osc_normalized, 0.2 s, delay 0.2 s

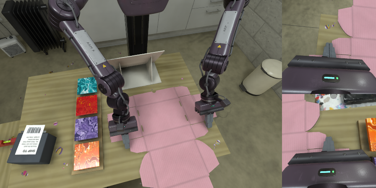R 754 -226 16, 64 -1 -77, 0 -100 1, 0. L 748 157 16, 64 1 -77, 1 -100 -1, 0. Base. Camera 889 -203 668, -49 12 -86, 22 97 1

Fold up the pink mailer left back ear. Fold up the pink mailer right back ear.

[0.002, 0.004, 0.010, -0.001, 0.001, 0.012, 0.99, 0.002, -0.003, 0.012, 0.000, 0.000, 0.000, 0.91, 0.000, 0.000, 0.000]
